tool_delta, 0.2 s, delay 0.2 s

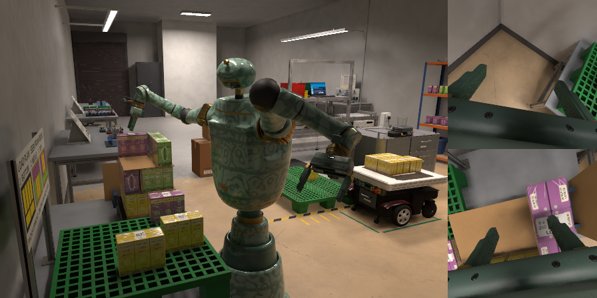R -531 295 1875, -33 94 -12, -37 -1 93, 81. L 270 324 893, -51 66 -56, -74 0 67, 110. Base. Camera 838, 0 22 98, 100 0 0

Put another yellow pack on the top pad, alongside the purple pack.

R520401505501500500503 L500501500 B500500500
